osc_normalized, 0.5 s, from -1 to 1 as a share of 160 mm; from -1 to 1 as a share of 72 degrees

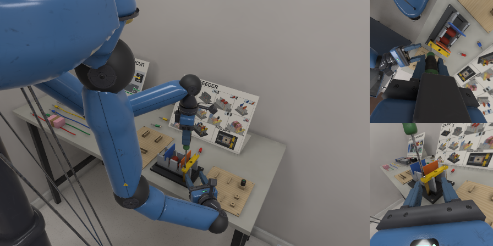R 410 -280 89, 67 74 -8, 74 -67 0, 50. L 433 -221 241, 0 0 -100, 92 39 0, 31. Base. Camera -264 -582 855, 73 39 -57, 50 -86 5

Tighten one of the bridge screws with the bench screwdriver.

[0.000, 0.000, 0.000, 0.000, 0.000, 0.000, -0.05, 0.007, -0.009, -0.006, 0.001, 0.000, -0.485, 1.00, 0.000, 0.000, 0.000]
